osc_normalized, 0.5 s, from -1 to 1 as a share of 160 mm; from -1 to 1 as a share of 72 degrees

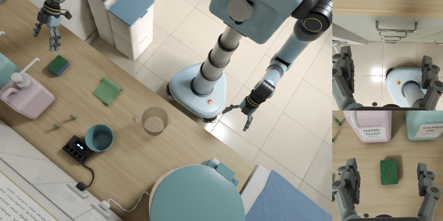R 679 -620 1106, 68 0 -74, -1 -100 0, 92. L 393 262 959, 47 0 -88, -1 -100 0, 104. Camera 860 88 2027, -27 -11 -96, -59 80 8

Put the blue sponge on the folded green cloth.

[0.000, 0.002, -0.286, 0.000, 0.000, 0.000, -0.77, -0.002, 0.002, -0.286, 0.000, 0.000, 0.000, -1.00]
